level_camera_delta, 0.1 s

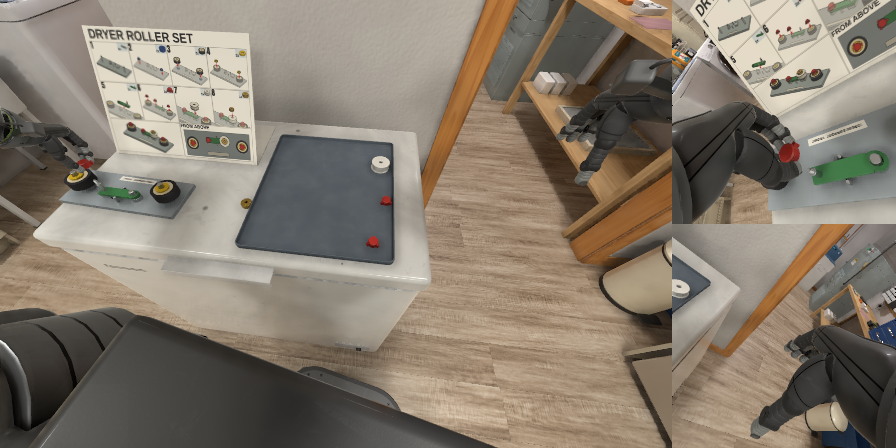R 337 226 288, 0 100 0, 30 0 95, 81, tips 13 -10 103, 18 89 104, 3 89 105, -11 90 102, -24 88 86. L -559 363 433, 2 100 -1, 16 -1 -99, 19, tips 13 -23 105, 20 -54 105, 6 -56 105, -8 -34 48, -18 -34 44. Base. Camera 1318, 0 81 59, 100 0 0

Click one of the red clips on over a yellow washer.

R500500500500500500500 L438516518501473502485t502480494i499510497m499510496r500500500l500500500
